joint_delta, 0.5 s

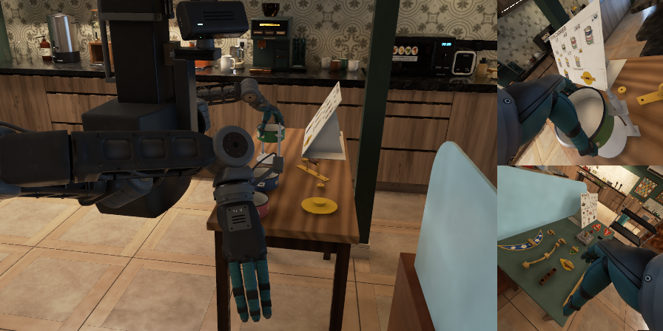R joints 30 119 -15 138 -97 90 -65, 362 -446 1009, 14 5 -99, 26 -96 -1, 96, tips 15 -12 123, 21 106 124, 4 106 125, -13 107 122. L joints 97 137 -89 127 56 -68 52, 241 681 920, 5 10 -99, -53 -84 -11, 96, tips 15 19 119, 21 -112 121, 4 -110 124, -13 -111 119. Torso joints 370. Base. Camera 443 -984 1438, -17 91 -38, 98 18 0

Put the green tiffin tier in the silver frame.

R498499499501498499502500 L513503370491396578555500t499493502i499513504m501507501r500500500 T501
